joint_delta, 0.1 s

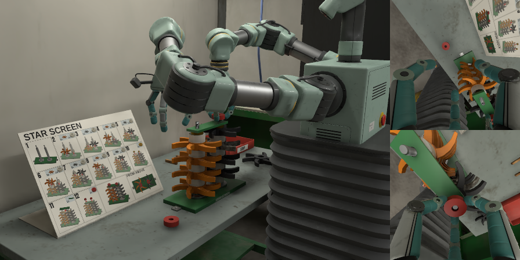R joints 115 -3 -96 90 -96 100 -54, 401 116 1041, 0 0 -100, 40 -92 0, 36, tips 0 -26 147, 22 14 146, -23 13 146. L joints 110 71 -84 113 -129 141 -9, 387 389 1069, 0 0 -100, 100 0 0, 85, tips 0 51 147, 44 -25 147, -44 -25 147. Torso joints 329. Base. Camera -348 1234 1331, 59 -77 -25, -80 -61 1

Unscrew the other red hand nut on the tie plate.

R510499489500515488085486t500523489i476482485m527486485 L500500500500500500500501t500501500i500500500m500500500 B500500500
